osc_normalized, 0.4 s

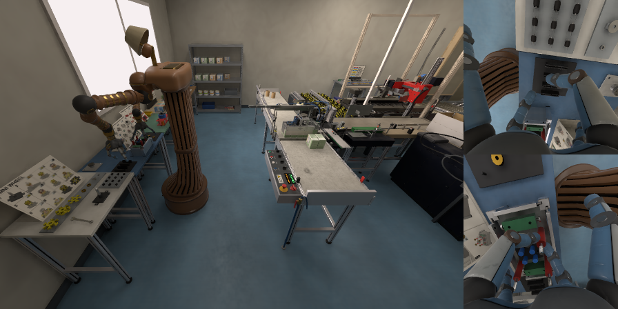R 357 -54 149, -1 -1 -100, -56 83 -1, 12, tips 0 -15 178, 116 0 177, 0 17 178, -129 0 171. L 388 387 195, 0 0 -100, 61 79 0, 37, tips 0 29 178, 146 0 158, 0 -28 179, -146 0 157. Base. Camera -602 1650 1101, -1 -82 -58, -100 1 0

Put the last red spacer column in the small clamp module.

[-0.002, 0.001, 0.052, 0.000, 0.000, 0.000, 0.83, 0.000, -0.096, 0.049, 0.000, 0.000, 0.000, -0.002, 0.125, 0.069, 0.000, 0.000, 0.000, 0.441, -0.087, -0.141, -0.004, 0.005, -0.040, 0.29, 0.000, 0.083, 0.000, 0.000, 0.000, 0.000, 0.000, -0.079, 0.000, 0.000, 0.000, 0.000, 0.000, 0.000, 0.000]
